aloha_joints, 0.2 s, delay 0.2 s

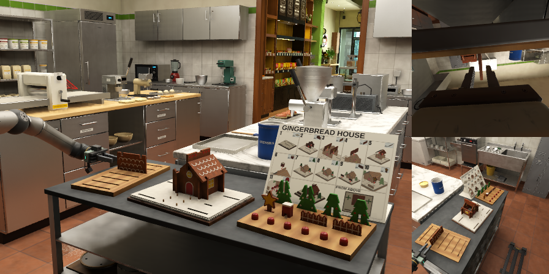R joints -24 90 -29 41 -52 84 -56, 727 -52 59, 9 -99 -9, 100 9 0, 26. Torso joints 580. Base. Camera -553 -1304 525, 84 50 -20, 51 -86 1
[-0.418, 1.566, -0.499, 0.712, -0.913, 1.472, -0.969, 0.24, 0.580, 0.000, 0.000, 0.000]

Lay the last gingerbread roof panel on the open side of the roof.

[-0.386, 1.561, -0.511, 0.742, -0.925, 1.422, -0.956, 0.24, 0.580, 0.000, 0.000, 0.000]
